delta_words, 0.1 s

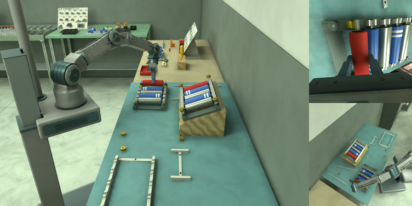R -27 718 1707, -3 90 -44, -8 -44 -90, 39. Base. Camera 1637, -1 46 89, 100 3 0

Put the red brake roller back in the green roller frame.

R down 4 tipaway 0 close 9 B500500500
